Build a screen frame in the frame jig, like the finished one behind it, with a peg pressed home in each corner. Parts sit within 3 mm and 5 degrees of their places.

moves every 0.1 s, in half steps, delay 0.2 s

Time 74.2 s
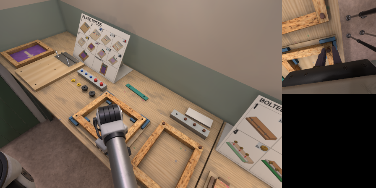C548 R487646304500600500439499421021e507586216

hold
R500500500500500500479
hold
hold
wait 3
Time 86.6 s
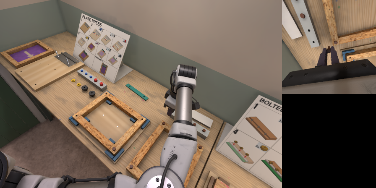C548 R545637344501600499439500421012e519586258

R418506495
R425510497
R436512498
R445516498
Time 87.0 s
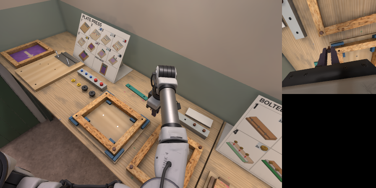C548 R526638342500600499438500421012e518584253

R458520498
R469520495
R485512498
R494504500
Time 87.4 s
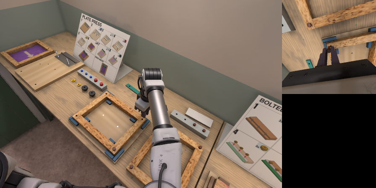C548 R517641342500600499439500421012e518585252

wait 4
R499500501
R499502501
R499504501
hold
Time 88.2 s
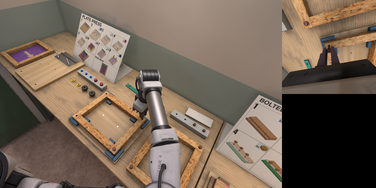C548 R516642342500600499438499421012e518585252

R500504500
R500506500
R500508500
R501508499
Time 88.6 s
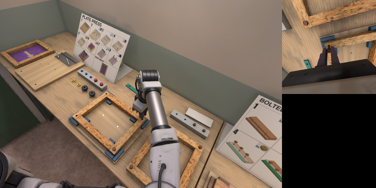C548 R516643342500600500439499421012e518586252

R501508499
R500508500
R499510499
R499510499
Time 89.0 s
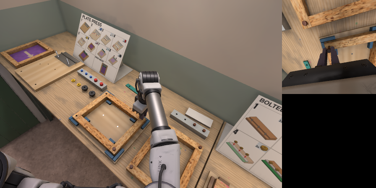C548 R516644342500600500438499421012e519587252

R499508499
R499508501
R499510501
R499510501
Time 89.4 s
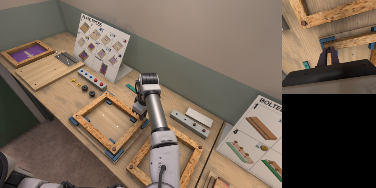C548 R516646342500600500438500421013e519587252

R499510501
R499508501
hold
hold
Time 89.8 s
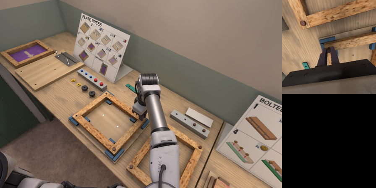C548 R516647342500600499438500421013e519588252

hold
R499508501
R499510501
hold
hold
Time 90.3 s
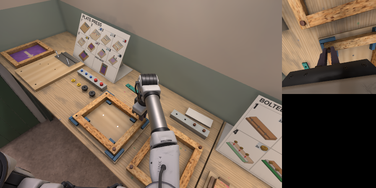C548 R516647342500600499438500421013e519588252

R499504501
R500502500500500500514
R500500500500500500508
hold
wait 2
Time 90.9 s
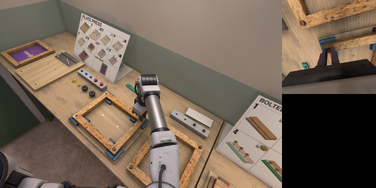C548 R516648342500600499438500421019e519588252

hold
hold
R499496501
R499490501
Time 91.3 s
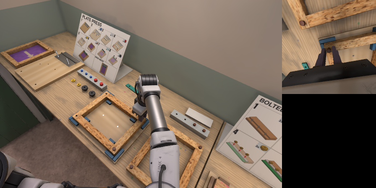C548 R516648342500600499438500421020e519588252

R500486500
R500488500
R500492500
hold
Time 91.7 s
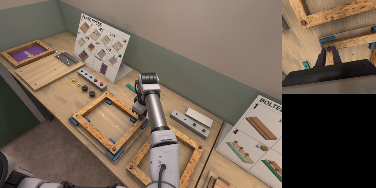C548 R516646342500600499438500421020e519587252

hold
R500500500500500500479
hold
hold
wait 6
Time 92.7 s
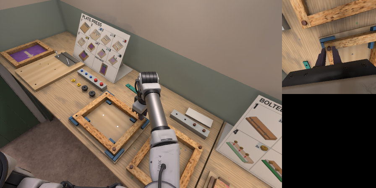C548 R516645342500600499438500421020e519587252

hold
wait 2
R500504500
R500510500
R500514500
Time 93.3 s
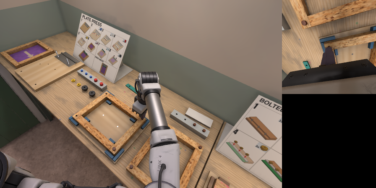C548 R516645342500600499438500421000e519587252

R499518499
R499522499
R500526500
R500528500
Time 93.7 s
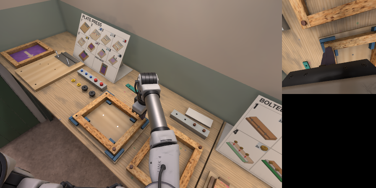C548 R516646342501600500438500421000e519587252

R500526500
R499524499
R499528499
R499532499
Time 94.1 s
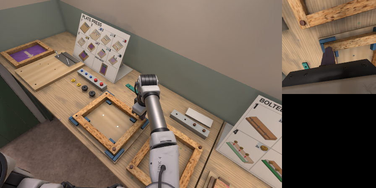C548 R516648342501600500438501421000e519588252

R499534499
hold
R499536499
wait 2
R499528499
R499520499
R497516497
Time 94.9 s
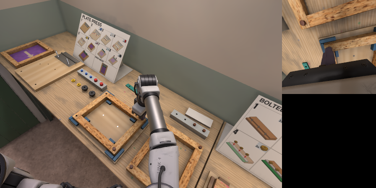C548 R516648342501600501438501421000e519588252

R497512497500500503521
R497510497
R496510498499500501500
hold
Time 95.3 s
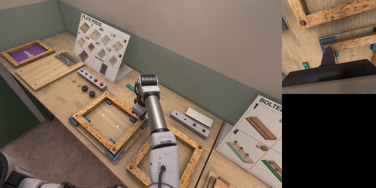C548 R516648342500600501438501421000e519588251

hold
hold
hold
hold
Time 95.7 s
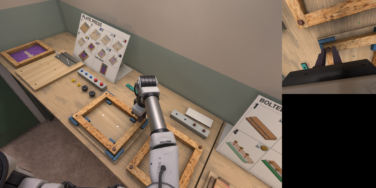C548 R515649342500600500438500421021e519589252

hold
R501502499
R501504499
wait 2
R500502500500500500479
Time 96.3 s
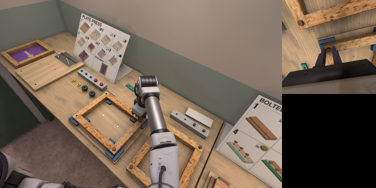C548 R515649342500600500438500421021e519589251

hold
hold
hold
hold
hold
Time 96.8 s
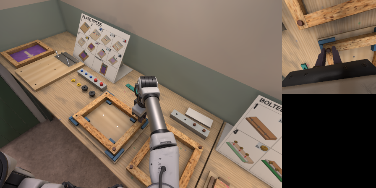C548 R515649342500600500438500421015e519589251

hold
R499500499
hold
hold
hold
R499498499
R499496499
hold
R499496499
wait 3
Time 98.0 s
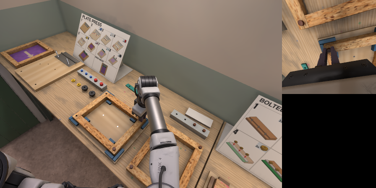C548 R516649342500600500438500421013e519589251

hold
hold
R499500499
R499502499
R499504499
hold
hold
R499500499499500501517
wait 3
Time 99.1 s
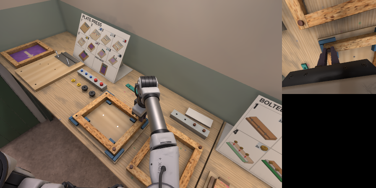C548 R516649342500600500438500421013e519589252

hold
hold
hold
hold
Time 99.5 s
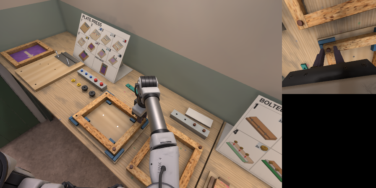C548 R515649342500600499438499421030e519589252

R503480500
R508458500
R531450499
R558456496
R578474495
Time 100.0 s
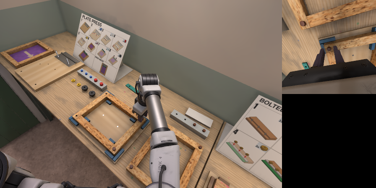C548 R517644342500600499438499421030e518586251

R584490495
R590502495
R594504497
R595504496
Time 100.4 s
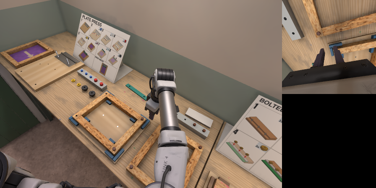C548 R530639341499600499438499421030e518585252

R592502496
R589502498
R588504499
R588508497
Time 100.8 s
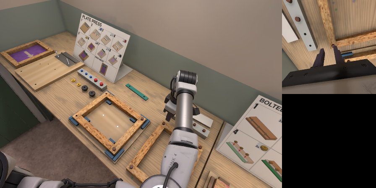C548 R552640340499600499438499421030e519588257

R590510495
R582516496
R569524500
R552536499
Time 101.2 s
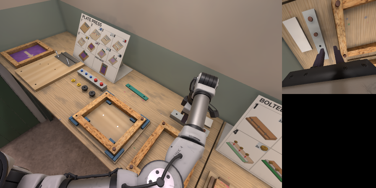C548 R570641339499600499438499421030e519590266

R537542499
R521542500
R510536499
R503520500
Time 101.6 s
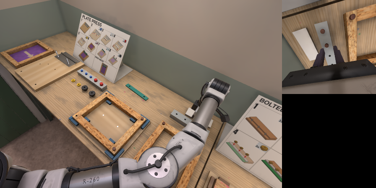C548 R580649338499600499438499421030e519595272

R500508500
hold
hold
R500500500
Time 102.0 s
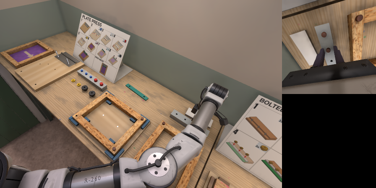C548 R581653338500600499438499421030e519596272

hold
hold
R503498500
R504498502500500500470
hold
R501500501
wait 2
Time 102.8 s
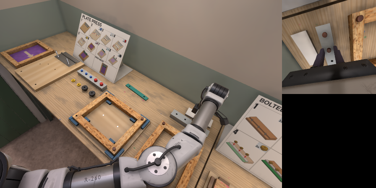C548 R581652339500600499438499421023e519596273

hold
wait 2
R500478500
R499454501
R490434504
